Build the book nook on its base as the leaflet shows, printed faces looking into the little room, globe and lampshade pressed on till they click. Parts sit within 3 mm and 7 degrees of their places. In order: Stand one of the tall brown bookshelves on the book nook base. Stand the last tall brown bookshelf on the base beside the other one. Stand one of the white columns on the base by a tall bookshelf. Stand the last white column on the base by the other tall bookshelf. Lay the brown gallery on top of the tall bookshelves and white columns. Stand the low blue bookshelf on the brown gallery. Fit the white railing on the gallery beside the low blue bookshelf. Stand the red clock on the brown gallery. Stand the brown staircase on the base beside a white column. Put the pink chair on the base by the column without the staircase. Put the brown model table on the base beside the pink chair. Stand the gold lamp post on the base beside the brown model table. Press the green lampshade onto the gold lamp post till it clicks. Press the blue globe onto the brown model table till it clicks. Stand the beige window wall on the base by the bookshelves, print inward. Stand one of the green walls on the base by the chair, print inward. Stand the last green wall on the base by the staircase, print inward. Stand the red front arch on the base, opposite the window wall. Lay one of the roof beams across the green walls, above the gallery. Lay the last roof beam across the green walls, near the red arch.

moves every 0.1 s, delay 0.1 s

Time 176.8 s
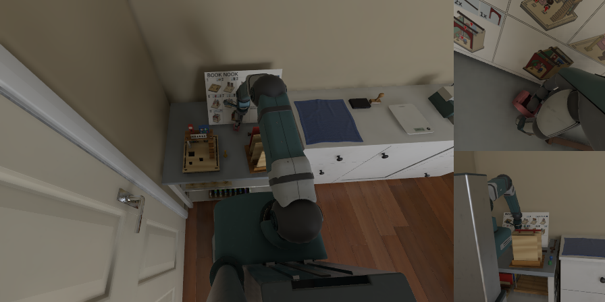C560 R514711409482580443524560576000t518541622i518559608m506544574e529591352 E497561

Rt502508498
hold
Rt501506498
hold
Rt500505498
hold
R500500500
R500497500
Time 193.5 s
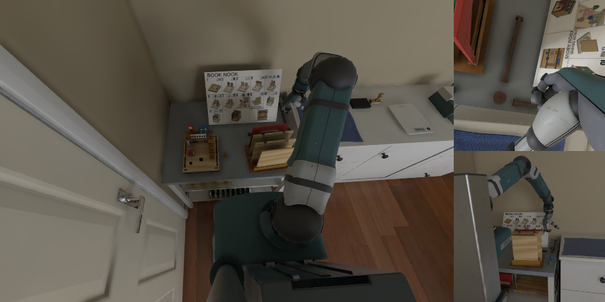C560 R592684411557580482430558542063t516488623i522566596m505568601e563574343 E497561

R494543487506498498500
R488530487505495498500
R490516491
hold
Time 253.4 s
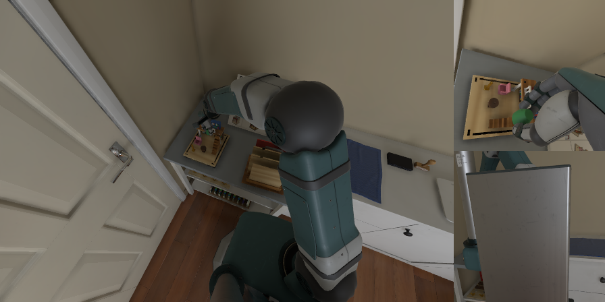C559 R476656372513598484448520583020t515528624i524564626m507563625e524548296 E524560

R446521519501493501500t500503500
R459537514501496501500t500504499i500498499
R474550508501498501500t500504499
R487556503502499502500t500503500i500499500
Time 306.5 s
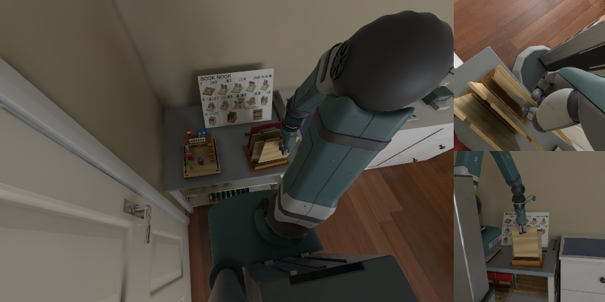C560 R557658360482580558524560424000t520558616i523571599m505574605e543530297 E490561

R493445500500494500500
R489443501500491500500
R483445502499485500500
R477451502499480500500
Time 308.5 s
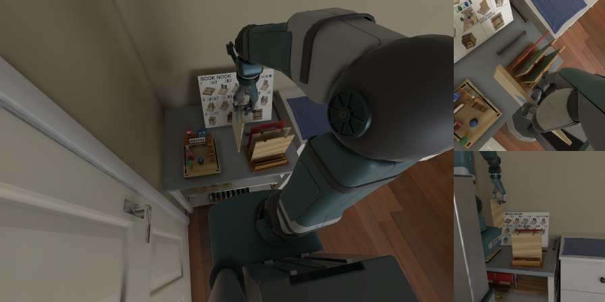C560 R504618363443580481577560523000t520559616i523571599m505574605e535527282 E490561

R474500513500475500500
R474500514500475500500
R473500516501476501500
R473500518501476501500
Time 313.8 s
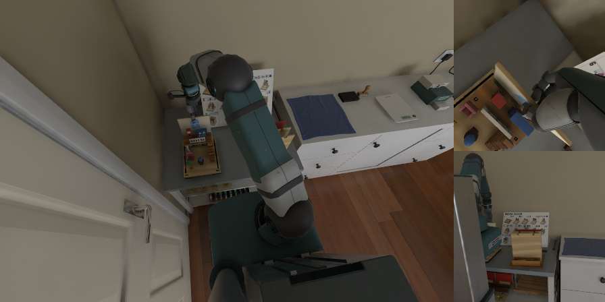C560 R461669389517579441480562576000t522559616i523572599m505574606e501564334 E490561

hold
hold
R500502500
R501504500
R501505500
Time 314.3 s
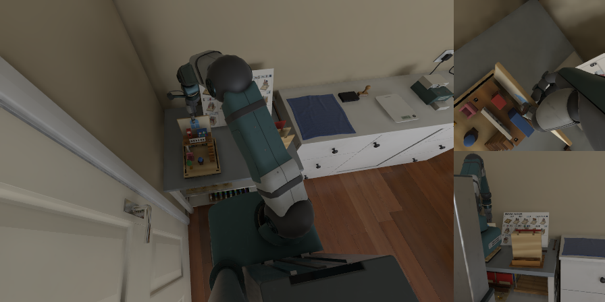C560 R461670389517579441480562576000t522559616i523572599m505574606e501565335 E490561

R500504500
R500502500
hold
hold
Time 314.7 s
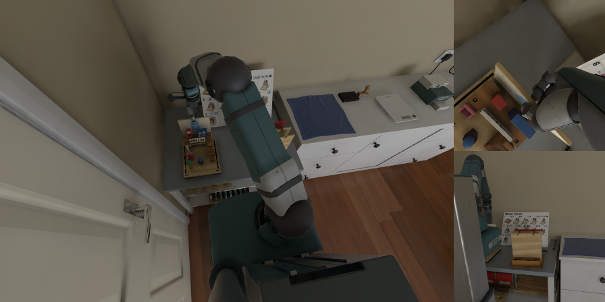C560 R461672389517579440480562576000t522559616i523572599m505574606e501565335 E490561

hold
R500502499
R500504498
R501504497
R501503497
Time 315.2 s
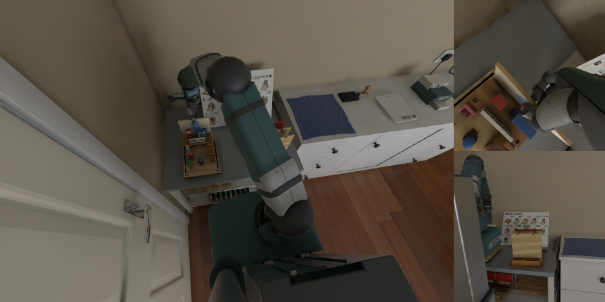C560 R461673389517579441480562576000t522559616i523572599m505574606e501566335 E490561

hold
R500500499
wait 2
Rt496489506i500499500m500499500
Rt494488506
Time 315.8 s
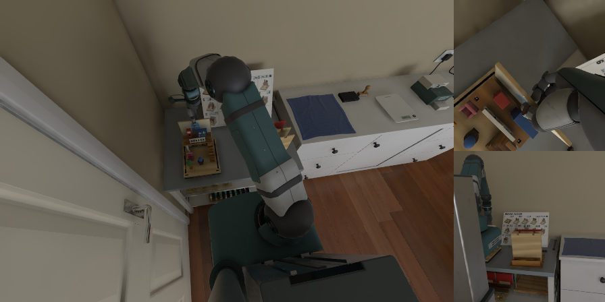C560 R461673388517579441480562576000t522559616i523572599m505574605e500565335 E490561

Rt493488506
Rt496490504i500501500m500501500
Rt499497501
Rt501500500
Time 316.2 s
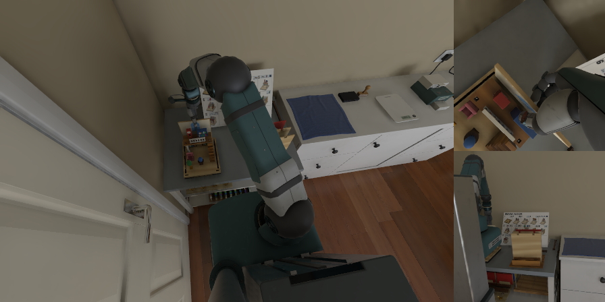C560 R461673388517579441480562576011t516546622i523571599m505573605e500565335 E490561

Rt501502499
Rt501502499
hold
hold
R500500503
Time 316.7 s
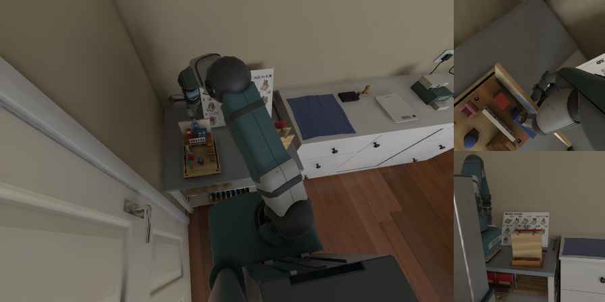C560 R461673388517579441480562576011t516547622i523572599m505574605e500565335 E490561

R499500506
hold
hold
R500496500
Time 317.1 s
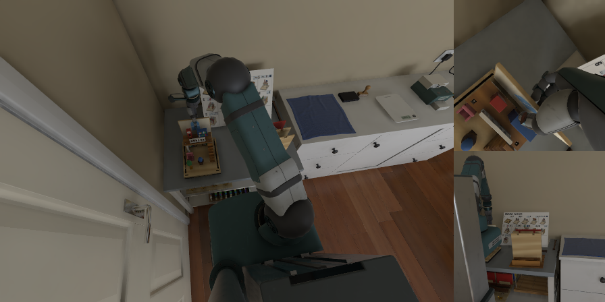C560 R461673390517579441480562576011t516547621i523572599m505574605e500566336 E490561

R500492500
R500488500
R500485500
R500482500
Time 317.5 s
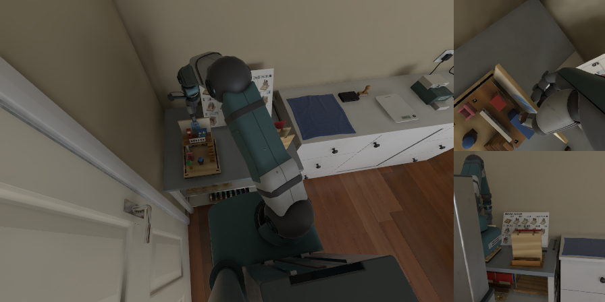C560 R461670390517579441480562576011t516547621i523572599m505574605e501565335 E490561

R501482499
R500488500
R500496500
hold
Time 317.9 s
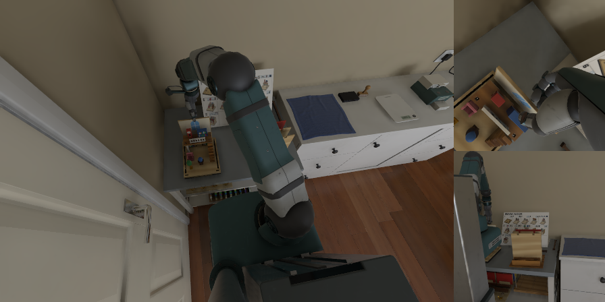C560 R461663390517579441479562576011t516547621i523572599m505574605e502562333 E490561

hold
R499492500501501500500
R498486500501502501500
R498493500501503501500
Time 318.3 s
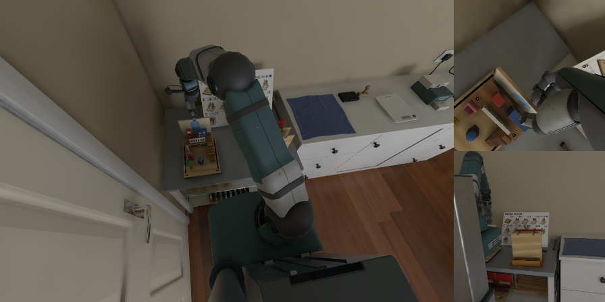C560 R461662390516579441480561576011t516547621i523572599m505574605e502561333 E490561

R498505500501503500500
R498507500500502500500
R499503500
hold
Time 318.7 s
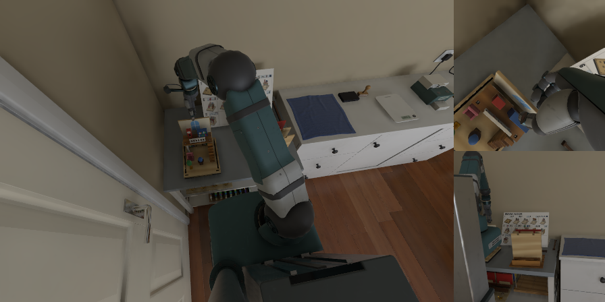C560 R460662390513580441482560578011t516547621i523572599m505574605e502561332 E490561

hold
Rt499490503
hold
hold
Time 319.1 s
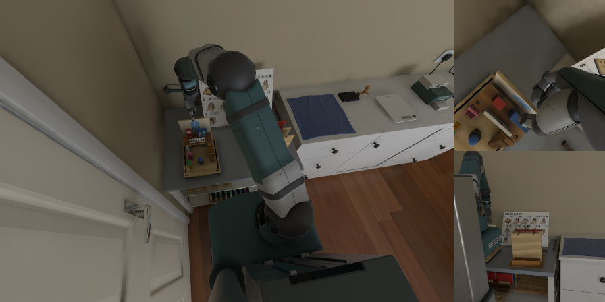C560 R460662390513580441483560578015t516543623i523572599m505574605e502561332 E490561

hold
hold
Rt500499500
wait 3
R501509501
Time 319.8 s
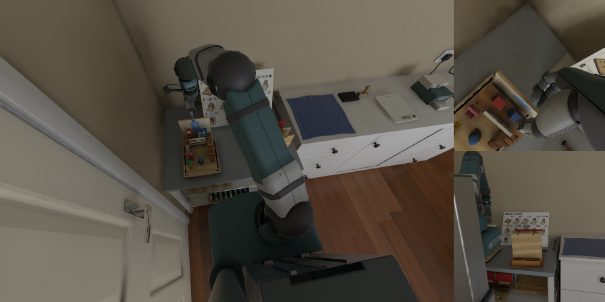C560 R460662390513580441483560578021t515537624i523572599m505574605e502561332 E490561

R501518502
R501519502500501500500
R500517501
R500514500
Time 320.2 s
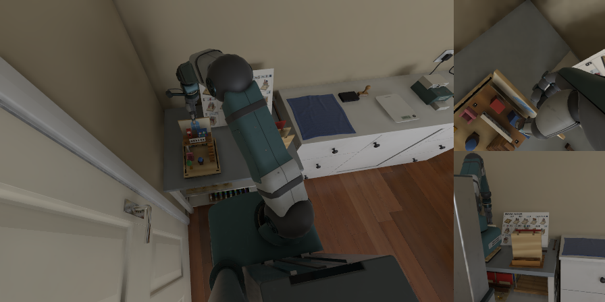C560 R460669390513580441483561578021t515537624i523572599m505574605e501564334 E490561

R500511499
R501506497
R501502495
R501500495501499500500
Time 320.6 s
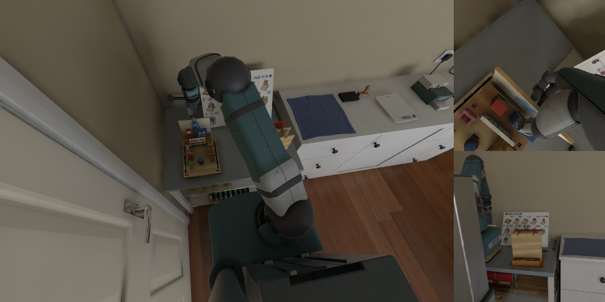C560 R460673389513580441483561578021t515537624i523572599m505574605e500566335 E490561

R501500495
hold
R500500499500500500500
hold
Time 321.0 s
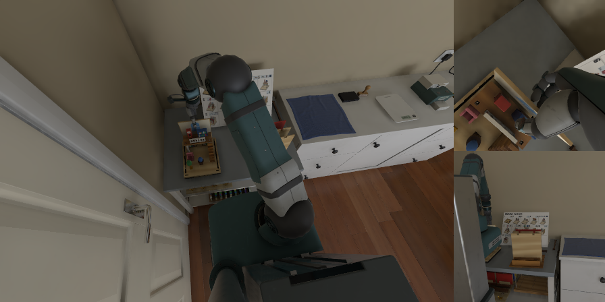C560 R460673388513580441482560578021t515537624i523572599m505574605e501564334 E490561

hold
Rt500504499
Rt501509497
Rt501509497
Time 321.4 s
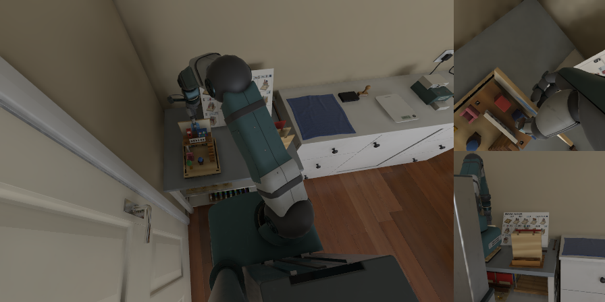C560 R460673388513580441482560578019t515538624i523572599m505574605e501564334 E490561

Rt502509497
Rt502508497
Rt502508496
Rt502508496
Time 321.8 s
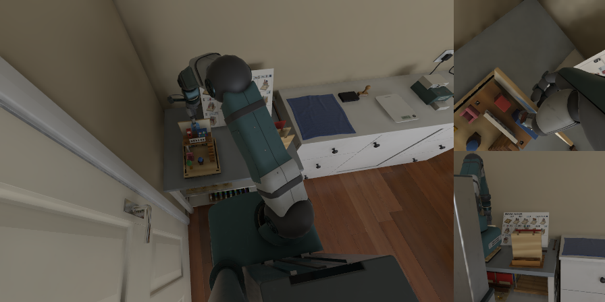C560 R460673388513580441482560578008t517549620i523572599m505574605e501564334 E490561

Rt502508496
Rt501506497
Rt501504498
Rt501505497
Rt501506497
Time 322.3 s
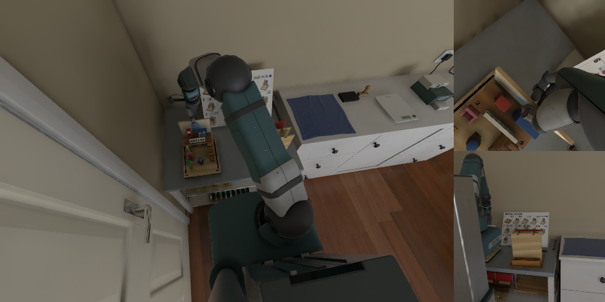C560 R460673388513580441482560578000t519558616i523572599m505574605e501564334 E490561

Rt499494503
Rt498492504
Rt499492504
Rt498492504
hold
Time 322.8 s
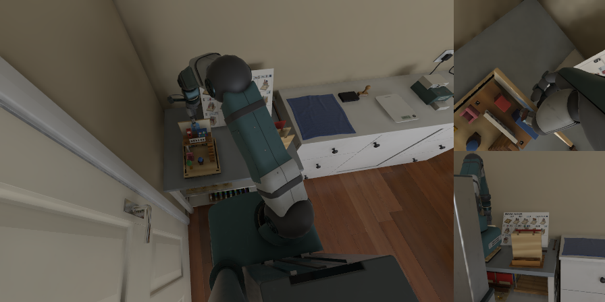C560 R460673388513580441482560578007t518551620i523572599m505574605e501564334 E490561

Rt499497502
hold
hold
hold
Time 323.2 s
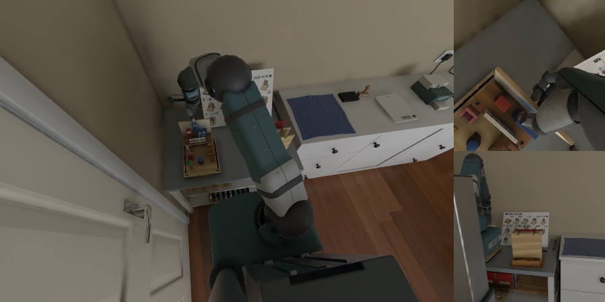C560 R460673388513580441482560578011t517547622i523572599m505574605e501564334 E490561

hold
R500500502
R500500504
hold
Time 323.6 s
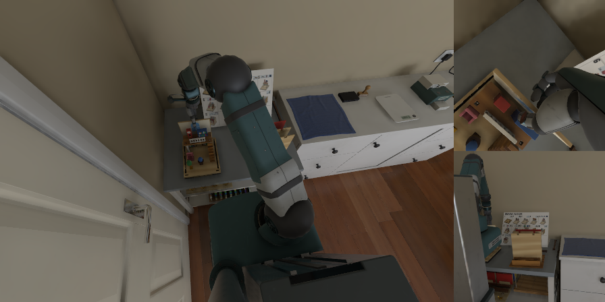C560 R460673389513580441482560578011t517547622i523572599m505574605e501564334 E490561

R500499501
R500496500
R500492500
R500490500
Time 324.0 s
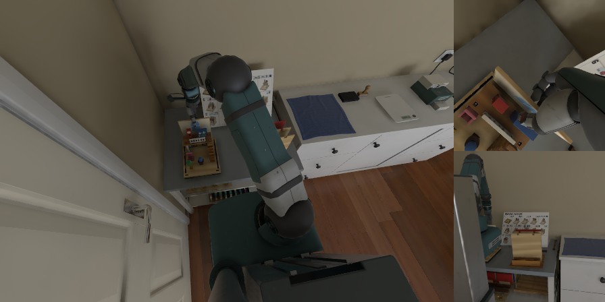C560 R460672389513580441482560578011t517547622i523572599m505574605e501565335 E490561

R500488500
R500484500
R500483500
R500490500
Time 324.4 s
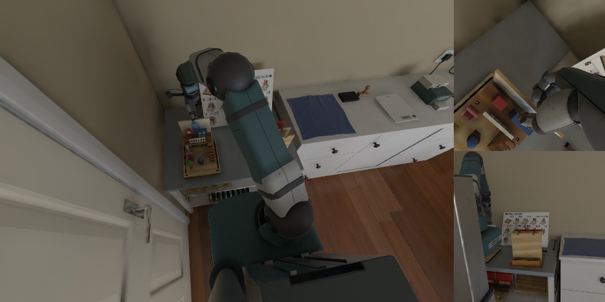C560 R460666389513580441482560578011t517547622i523572599m505574605e502562333 E490561

R500497500
hold
hold
R500492500
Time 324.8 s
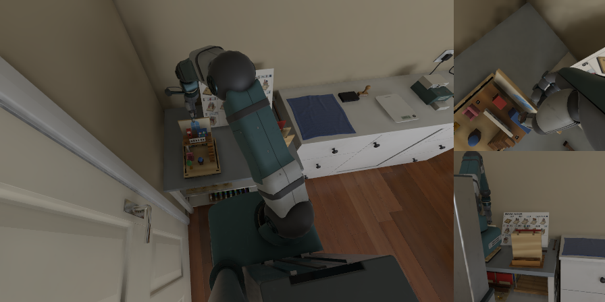C560 R460664389513580441482560578011t517547622i523572599m505574605e502561332 E490561

R500486501
R499493502
R499503502
R499505501
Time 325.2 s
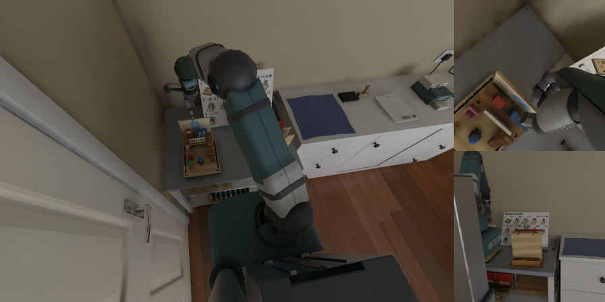C560 R460661390513580441482560578011t517547622i523572599m505574605e502560332 E490561

hold
hold
Rt498493502
Rt498490502
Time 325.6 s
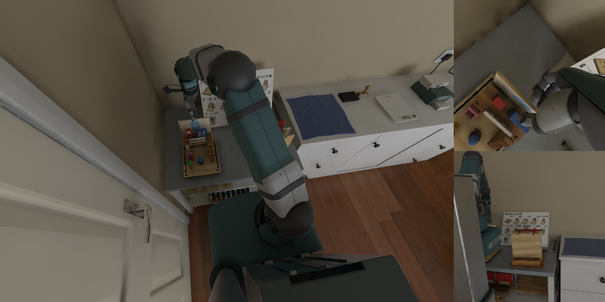C560 R460662390513580441482560578011t517547622i523572599m505574605e502561332 E490561

hold
hold
hold
hold
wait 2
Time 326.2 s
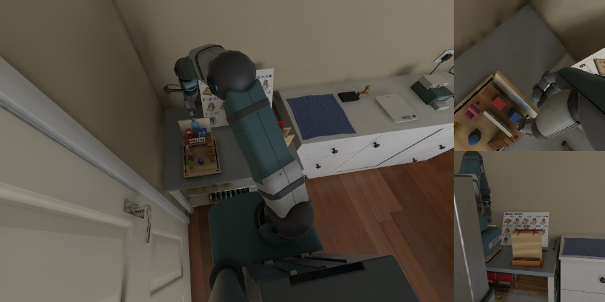C560 R460662390513580441482560578021t515537624i523572599m505574605e502560332 E490561

hold
R501509501
R501517502
R501519502500501500500
R500517501
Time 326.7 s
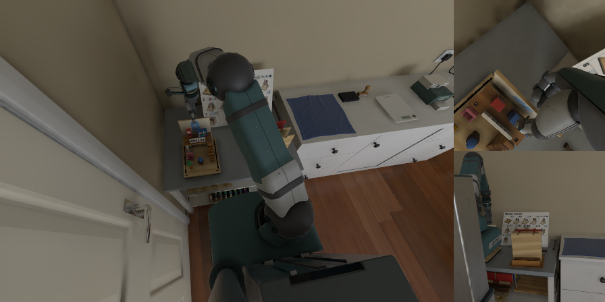C560 R460667390513580441483560578021t515537624i523572599m505574605e502562333 E490561

R500513500
R500510499
R501507497
R501503495500499500500
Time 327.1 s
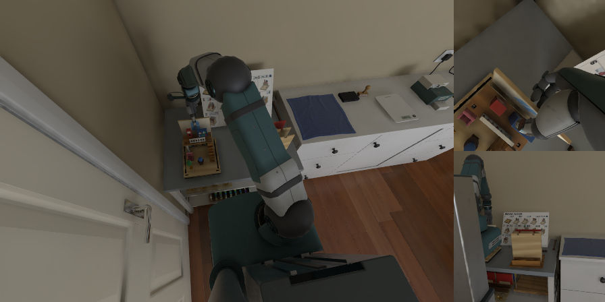C560 R460672390513580441483560578021t515537624i523572599m505574605e501565335 E490561

R501500495
R501500496
hold
R500500499
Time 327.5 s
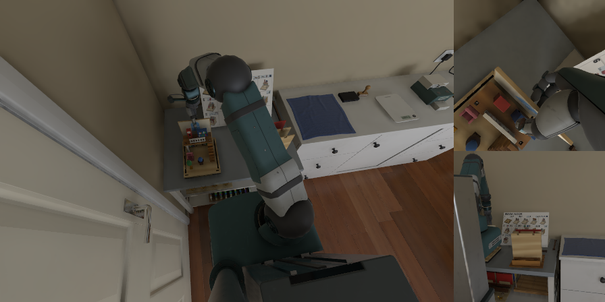C560 R460673388513580441482560578021t515537624i523572599m505574605e501564334 E490561

hold
hold
Rt501507498
Rt502509497
Rt502509497
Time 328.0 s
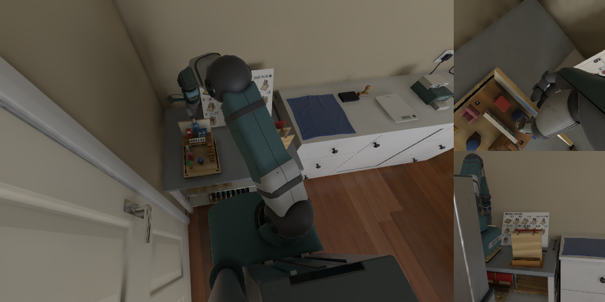C560 R460673388513580441482560578018t515540623i523572599m505574605e501564334 E490561

Rt502508497
Rt502508497
Rt502508496
Rt502508496
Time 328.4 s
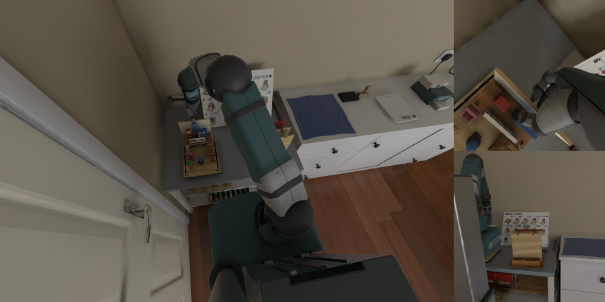C560 R460673388513580441482560578008t518550620i523572599m505574605e501564334 E490561

Rt501507496
Rt501506497
hold
Rt501504498
hold
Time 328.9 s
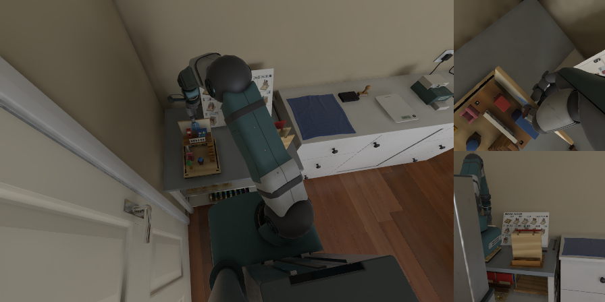C560 R460673388513580441482560578001t519558616i523572599m505575605e501564334 E490561

Rt499493504
Rt500491504
Rt501491504
Rt499491504
Rt498491503
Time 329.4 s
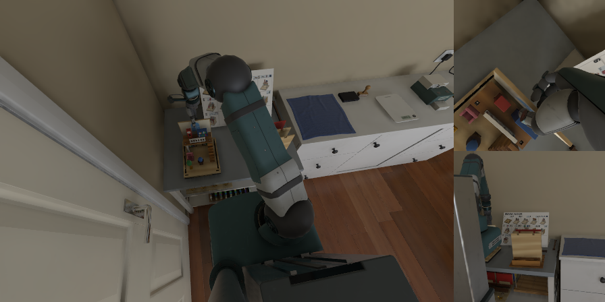C560 R460673388513580441482560578009t519549620i523572599m505574605e501564334 E490561

Rt497492503
Rt498493502
Rt498493502
Rt498494501
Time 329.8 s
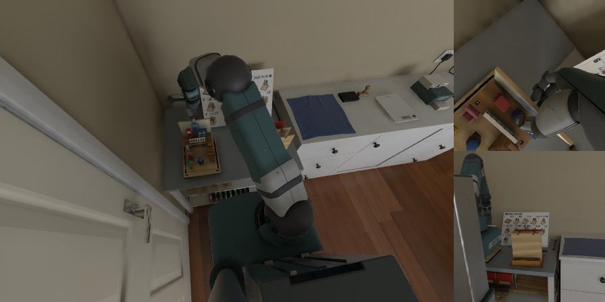C560 R460673388513580441482560578018t517540623i523572599m505574605e501564334 E490561

Rt499495501
hold
hold
hold
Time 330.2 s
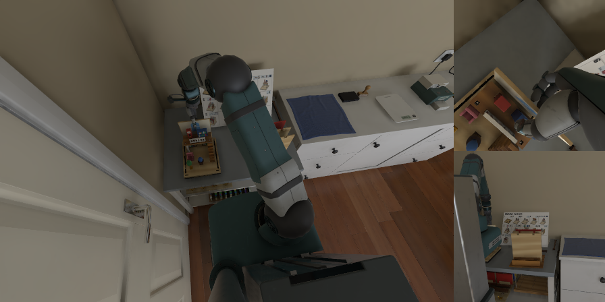C560 R460673388513580441482560578023t515534624i523572599m505574605e501564334 E490561

hold
hold
hold
hold
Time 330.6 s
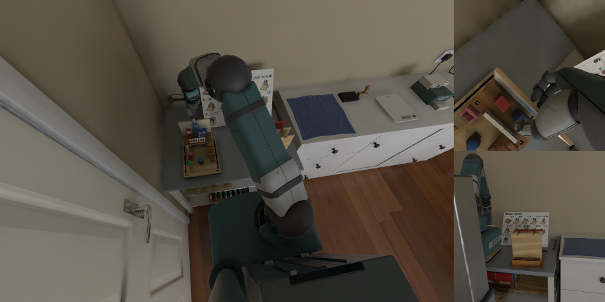C560 R460673388513580441482560578024t515534624i523572599m505574605e501564334 E490561

hold
hold
hold
hold
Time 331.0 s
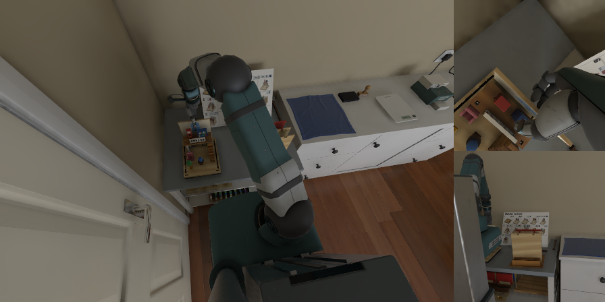C560 R460673388513580441482560578024t515534624i523572599m505574605e501564334 E490561

hold
hold
hold
hold
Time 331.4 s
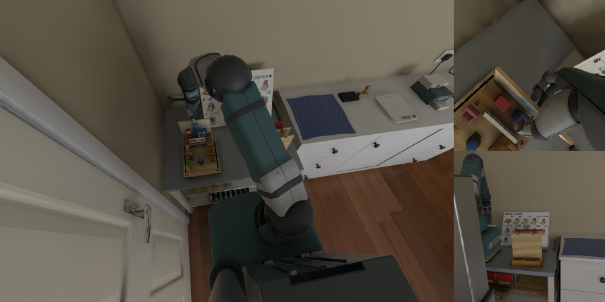C560 R460673388513580441482560578024t515534624i523572599m505574605e501564334 E490561

hold
hold
hold
hold
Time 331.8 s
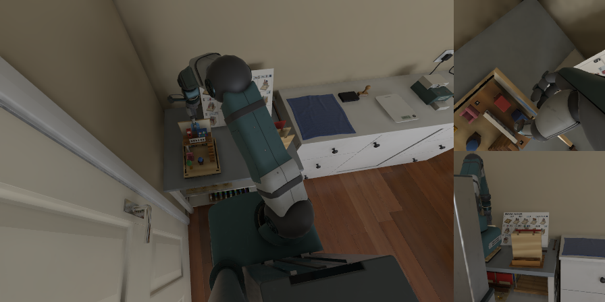C560 R460673388513580441482560578024t515534624i523572599m505574605e501564334 E490561

R500500502
R500500503
R500500503
hold
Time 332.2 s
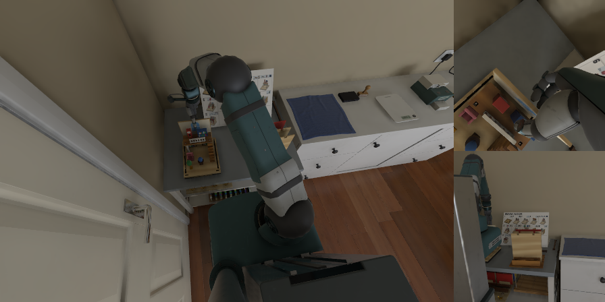C560 R460673389513580441482560578024t515534624i523572599m505574605e501565335 E490561

R500496500
R500492499
R500489499
R500488500
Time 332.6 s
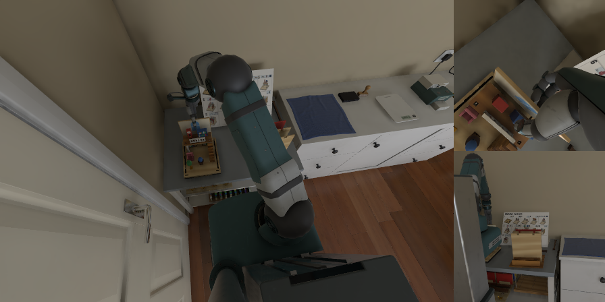C560 R460671389513580441482560578024t515534624i523572599m505574605e501564334 E490561

R500485501
R500484500
R500490500
R500496500
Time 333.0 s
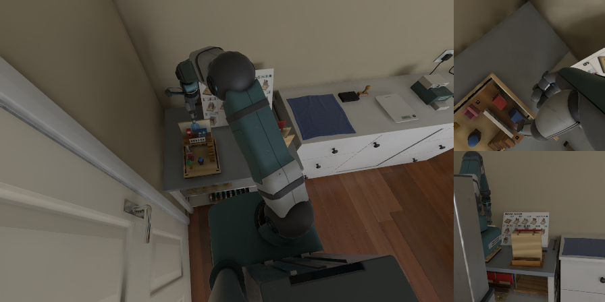C560 R460664389513580441482560578024t515534625i523572599m505574605e502561333 E490561

hold
hold
hold
R508495497500507500500
